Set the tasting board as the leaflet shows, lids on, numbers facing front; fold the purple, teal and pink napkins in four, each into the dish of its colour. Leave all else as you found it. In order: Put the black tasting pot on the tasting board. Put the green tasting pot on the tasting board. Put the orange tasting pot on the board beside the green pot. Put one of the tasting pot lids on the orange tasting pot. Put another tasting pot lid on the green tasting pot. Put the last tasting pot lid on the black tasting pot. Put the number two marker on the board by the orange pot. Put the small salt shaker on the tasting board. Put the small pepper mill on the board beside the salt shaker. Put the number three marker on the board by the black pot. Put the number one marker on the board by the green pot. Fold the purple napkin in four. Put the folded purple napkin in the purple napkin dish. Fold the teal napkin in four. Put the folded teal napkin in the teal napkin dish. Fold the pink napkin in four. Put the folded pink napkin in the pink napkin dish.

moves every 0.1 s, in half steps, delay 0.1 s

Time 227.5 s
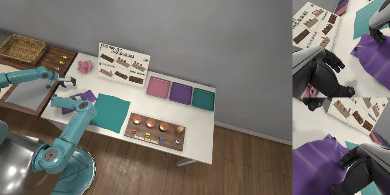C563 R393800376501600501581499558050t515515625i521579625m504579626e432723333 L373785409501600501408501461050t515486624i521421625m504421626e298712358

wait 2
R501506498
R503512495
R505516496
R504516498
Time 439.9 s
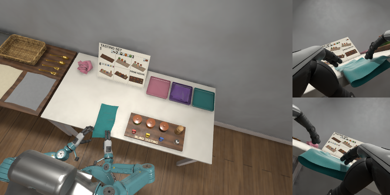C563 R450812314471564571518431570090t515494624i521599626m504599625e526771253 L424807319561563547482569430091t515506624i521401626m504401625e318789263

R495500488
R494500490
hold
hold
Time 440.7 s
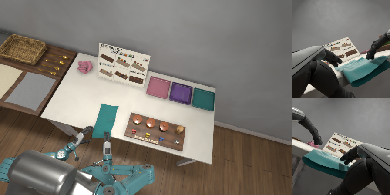C563 R449812312470564571518431570090t515494624i521599626m504599625e525772253 L424807319561563547482569430091t515506624i521401626m504401625e318789263

R508498518
R508500518
R505504515
R503506506
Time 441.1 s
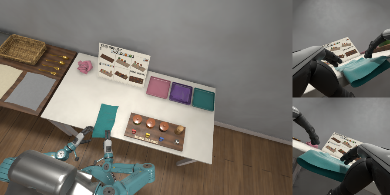C563 R450811316470564571518431570090t515494624i521599626m504599625e526770254 L424807319561563547482569430091t515506624i521401626m504401625e318789263

R499506502
hold
R500502500
hold
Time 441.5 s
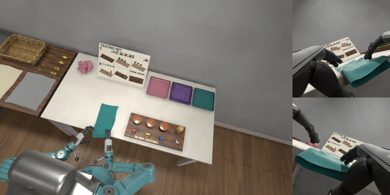C563 R450813317470564571518431570090t515494624i521599626m504599625e526771254 L424807319561563547482569430091t515506624i521401626m504401625e318789263

hold
R498500496
R498500492
R497500489
R495500488
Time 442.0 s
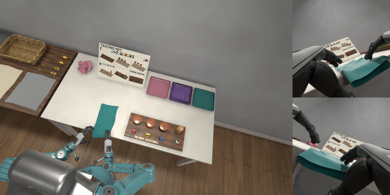C563 R450813316470564571518431570090t515494624i521599626m504599625e526771254 L424807319561563547482569430091t515506624i521401626m504401625e318789263

R494500490
R494500490
R495500488
R496500491
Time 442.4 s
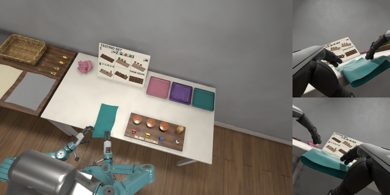C563 R449813313470564571518431570090t515494624i521599626m504599625e525772253 L424807319561563547482569430091t515506624i521401626m504401625e318789263

R499500495
Re499496506
hold
hold
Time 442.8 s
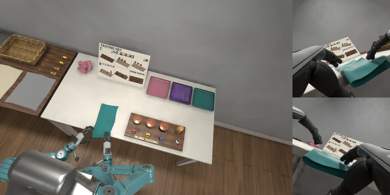C563 R449812312470564571518431570090t515494624i521599626m504599625e525772253 L424807319561563547482569430091t515506624i521401626m504401625e318789263

hold
R501496503
R502492508
R507492516
R509496519
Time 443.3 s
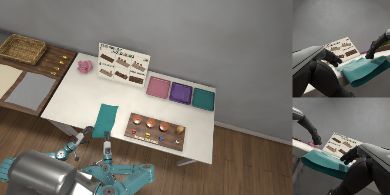C563 R449812313470564571518431570090t515494624i521599626m504599625e525771254 L424807319561563547482569430091t515506624i521401626m504401625e319789263

R508502518
R503506511
R501508503
R500508500
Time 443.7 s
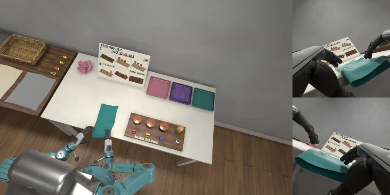C563 R450812316470564571518431570090t515494624i521599626m504599625e526770254 L424807319561563547482569430091t515506624i521401626m504401625e319789263

R500506500
hold
hold
R499500495
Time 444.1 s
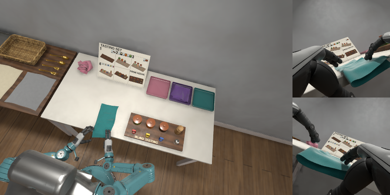C563 R450813316470564571518430570090t515494624i521599626m504600625e526771254 L424807319561563547482569430091t515506624i521401626m504401625e319789263

R496500491
R495500488
R494500487
R494500487
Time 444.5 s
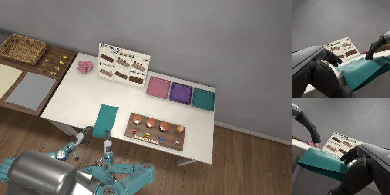C563 R450813314470564571518431570090t515494624i521599626m504600625e525771254 L424807319561563547482569430091t515506624i521401626m504401625e318789263

R495500488
R497500494
hold
hold
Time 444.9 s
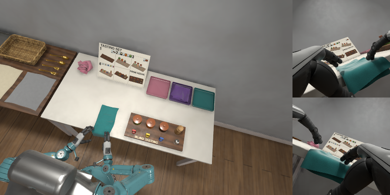C563 R449813312470564571518431570090t515494624i521599626m504600625e525772253 L424807319561563547482569430091t515506624i521401626m504401625e318789263

hold
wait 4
R501500498503500499500 L501502498503500499500
R502498497505500499500 L502504497505500499500
R504496493511500497500e499500502 L503508495511500497500
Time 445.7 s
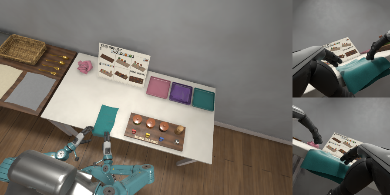C563 R449813313470563571518430569090t515494624i521599626m504600625e525772253 L424807319561563547482570430091t515506624i521401626m504401625e319789263

R507494492514500496500m500499500 L505512491516500496500t500499500
R508498498519500495500 L510518494519500495500i500501500m500501500
R511502504522500494500t500501500m499500500 L513520501522500494500
R511506509519500495500i500499500m500499500 L515518509519500495500t500495501i500502500
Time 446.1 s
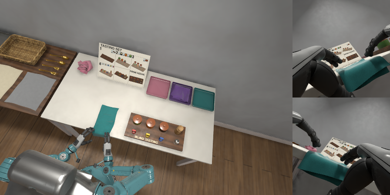C563 R450812312472556578516423562090t515494624i521599626m504599625e525773252 L425809318563556554484577439090t515505624i521401626m504401625e321790260

R512508512516500496500 L513516513516500496500t500499500i500500499
R510504518511500497500 L511510516511500497500
R509502524505500499500 L508504521t500502500i500499500
R507500527 L506500525
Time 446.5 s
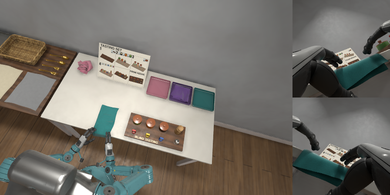C563 R453813314474547584514416552088t515495624i521598626m504598625e523774252 L428812320564547560486585449087t515503625i521402625m504401625e325792263

R508500526 L505500526
R508500526 L507498527
R506500525e498492515 L507500527
R505498524 L505500524
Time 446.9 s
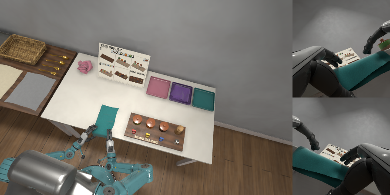C563 R454813320474547584514415551088t515495624i521598626m504598625e523773254 L429812326564547560486585449089t515505625i521401626m504401625e327793266

R505500519 L503500518
R503500511 L503500511
hold
hold
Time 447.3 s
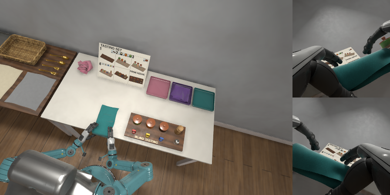C563 R455813324474547584514415551088t515495624i521598626m504598625e523772256 L430812330564547560486585449089t515505625i521401626m504401625e329793268

hold
hold
hold
L501500498
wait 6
R499496495t500502500 L499496495
R499490490t500507501i500497501m500498500 L496492491t500495501i500504501m500502500
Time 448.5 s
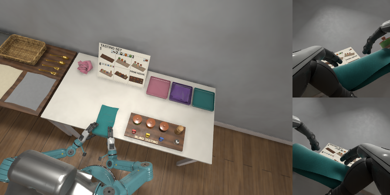C563 R455812324474547584514415551088t515495624i521598626m504598625e523772256 L430812330564547560486585449089t515505625i521401626m504401625e329793268

R498488487497500501500t500504500i500496500m500496500 L495488488497500501500t500499500i500502500
R498486487t500506501m500497500 L496486486t500497500i500504500m500505500
R499486486497500501500t500500499i500501499 L497488485497500501500m500505500
R499486486496500500500t500503500i500497500m500495500 L497488485496500500500t500495500i500505500m500505500
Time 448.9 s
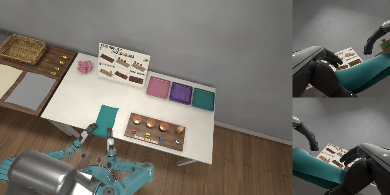C563 R455810321473548584514416553078t515501625i521594626m504595625e525771255 L430810327564548560486584447082t515502625i521405626m504405625e327793266

R498488487495500501500i500496500 L497488482495500501500t500492500i500503500m500505500
R498488487495500501500t500506500i500493500m500493500 L497488482495500501500t500491500i500505500m500507500
R498488487495500501500t500504500i500491500m500495500 L496488484495500501500t500491500i500509500m500505500
R500486488494500503500t500505500i500490500m500493500 L497486485495500501500t500492500i500510500m500507500
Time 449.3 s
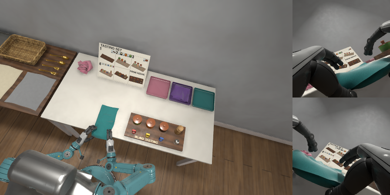C563 R454807318473551582515418556070t515505625i521589626m504589625e527770253 L429807323564551558485582444068t515494625i521410626m504412625e326792263

R499484490492500502500t500509500i500490500m500490500 L496484486492500502500t500492500i500510500
R499482490492500502500t500510500i500496500m500493500e511486502 L496486486492500502500t500492500i500504500m500507500
R498486492492500502500t500510500i500495500m500495500 L498488487492500502500t500498500i500505500m500505500
R500490493495500501500t500503500i500496500m500495500 L499490490495500501500t500498500i500504500m500505500
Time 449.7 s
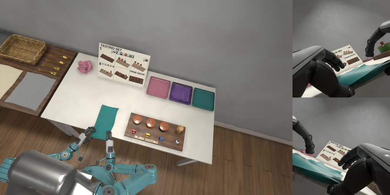C563 R454804316472555579516422561051t515514625i521579626m504580625e529768253 L428804320563555555484578440050t515485625i521420626m504419626e324792261

R500494496497500501500t500503500 Lt500501500i500501500m500502500
Rt500504499i500496499m500498499 Lt500493498i500504499m500503499
Rt500510498i500493499m500497499 Lt500499500i500501500m500503500
Rt500501500i501500500m500499500 Lt500497499i500504499m500502499
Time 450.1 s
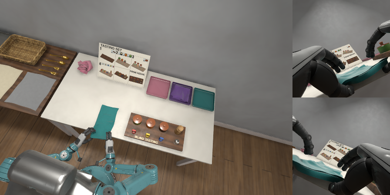C563 R454803315472557577516423562041t515519624i521574625m504576625e530767252 L428804319563556554484577438043t515482624i521424625m504423625e323792260

Rm500500501 Lt500493499i500507499m500503500
Lt501500500i500499500m500501500
Ri500502500 Lt500502500i500497500
Rt500499500
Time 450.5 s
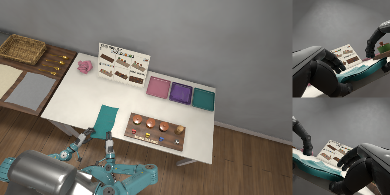C563 R454803315472557577516423562041t515519624i522575625m504576626e530767252 L428804319563556554484577438037t515479624i521428625m504425625e323792260

hold
hold
R498502499t500505500i500495500m500495500 L499502497t500495500i500504500m500505500
R498504496i500492500m500492500 L499504495t500493500i500507500m500507500
R499506495t500505500i500490500m500494500 L499506495t500496500i500505500m500504500
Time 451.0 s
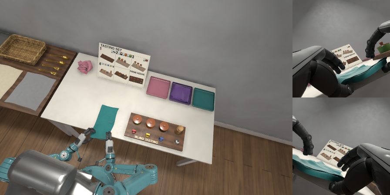C563 R454803315472557577516423562038t515521624i521573625m504573626e530767252 L428804319563556554484577438038t515480624i521426625m504427625e323792260

R499508495t500506500i500494500m500493500 L499506495t500495500
R497508494t500511500i500495500m500494500 L497506494t500500501m500502500
R497506494t500504500i500495500m500494500 L497508494t500497500i500504500m500505500
R497506494t500504500i500495500m500494500 L499508495t500496500
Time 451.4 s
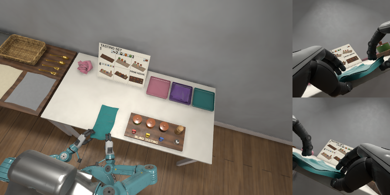C563 R453805314472557577516423562021t515529625i521565625m504565626e529768252 L427805318563556554484577438030t515476625i521430625m504431625e323791259

R496506495t500504500i500495500m500494500 L500506493t500494500m500505500
R498504496i500495500m500494500 Li500504500m500505500
Rt500505500i500495500m500494500 Lt500496500m500505500
Rt500505500i500494500m500494500 Lt500495500i500504500m500505500
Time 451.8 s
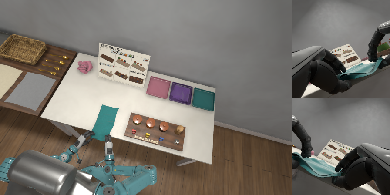C563 R453806313472557577516423562010t515534625i521559626m504558626e528769252 L427806316563556554484577438019t515470625i521435625m505438625e323791258

Rt500505500i500494500m500494500 Lt500495500i500504500m500505500
Rt500505500i500494500m500494500 Lt500495500i500504500m500505500
Rt500506500i500494499m500494499 Lt500495500i500504500m500505500
Rt500506499i500493498m500494499 Lt500495500i500504500m500505500
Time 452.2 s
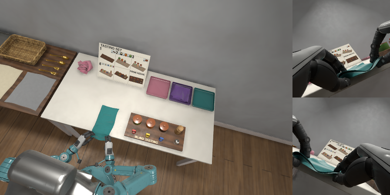C563 R453806313472557577516423562000t516538625i522553626m504551626e528769252 L427806316563556554484577438009t516465625i521440625m505444625e323791258

Rt500507499 Lt499495500i500504500m500505500
Rt501512496i498492497m500496497 Lt499495500i500504500m500505500
Rt502522492i497486495m501493496 Lt500495500i500504500m500505500
Rt503529488i497482492m501490494 Lt500493499i500505500m500505499
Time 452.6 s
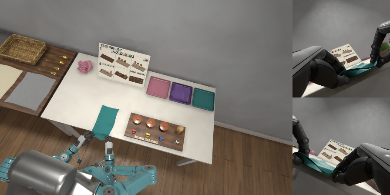C563 R453806313472557577516423562000t514538626i522552626m504549626e528769252 L427806317563556554484577438000t515461625i521444625m504449626e323791258

R501498503 L499498502497500501500i500506500
R501492505497500501500t504528488m500491495 L500492504t500497499i500507500
R502484508 L503484506497500501500i500508498m500503499
R503476511496500502500 L505476512496500502500t501488496i499508497m500505498
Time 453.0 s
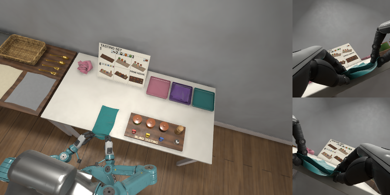C563 R453805313472558577516424563000t514539625i522551626m504549626e529769252 L427805317563557553484576437000t515462626i521447626m504450626e323791258

R504472514495500501500 L505472515495500501500t502478492i499511495m500508496
R505468515495500501500e512476512 L504468516495500501500t503469487i498515492m501510494
R504470514495500501500 L504470514495500501500t503468487m501510494
R503476511495500501500 L503476511495500501500t503468488i498516493
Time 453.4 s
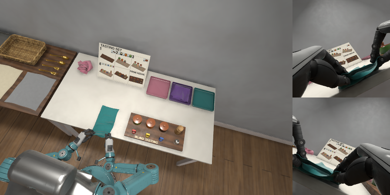C563 R454799316471560575517426566000t514539625i522551626m504549626e531765253 L428799320562560551483573434000t515462626i522449626m505451626e323791261

R502482508 L502482508
hold
Li501519492
hold
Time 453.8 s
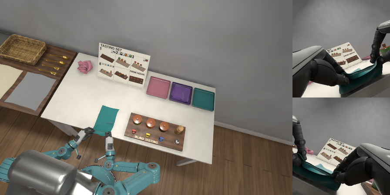C563 R454796317471561573518428567000t514539625i522551626m504549626e532762254 L429796321562561550482572433000t513461626i517447626m504450626e324791264

hold
Li497518492
Lm501507497
hold
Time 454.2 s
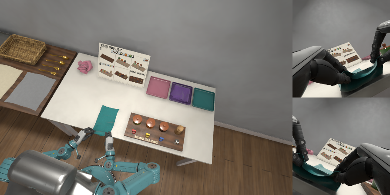C563 R454796317471561574518428567000t514539625i522551626m504549626e532762254 L429796321562561550483572433000t516460626i522447626m504454624e324791264

Li499520492
Lm500508496
hold
hold
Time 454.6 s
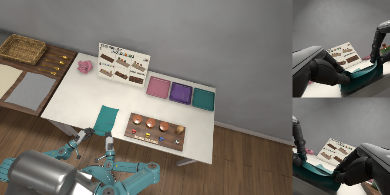C563 R454796317471561574518428567000t514539625i522551626m504549626e532762254 L429796321562561550483572433000t517461626i519447626m507454625e324791264

hold
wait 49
R502494508497500501500 L500494507497500501500
R504486516495498501500 L503486515495500501500
R509474528492496502500 L506474529492498502500
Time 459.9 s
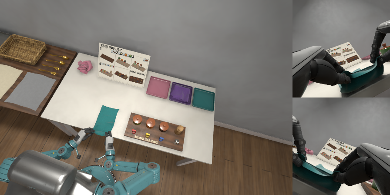C563 R454795318471562573518429568000t514539625i522551626m504549626e532762254 L429795322562562549482571432000t517461626i519448626m507454625e324791265

R510466538489496503500 L509464540491496504500
R513458545489496503500 L511456548489494503500
R514454548487496502500e517448519 L510456550486496504500
R515454549486496504500e514442520 L510454550486496504500
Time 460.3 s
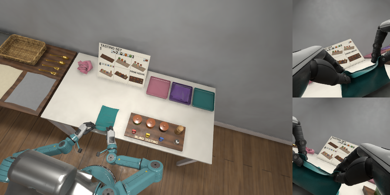C563 R456788326467567567517434574000t514539625i522551626m504549626e535755256 L431788331559566546483566426000t517461626i519448626m507454625e328791274

R513454549486496504500 L510454550486496504500
R514454548487496502500 L511454548486496504500e533478566
R514454548487496502500 L511454548486496504500e533476566
R514452548486498504500 L510450550489496503500e532472563
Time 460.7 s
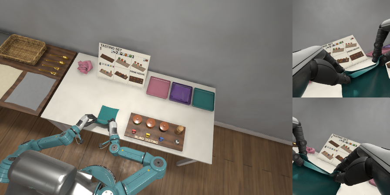C563 R459778336464572559516442580000t514539625i522551626m504549626e538744260 L433779341556572540484557420000t517461626i519448626m507454625e334787288

R512450547486498504500 L509448547489498503500
R510448543487500502500 L508448546489500503500
R510448543489502503500 L509448545487500502500
R510448543489502503500e494444518 L508448546486500504500
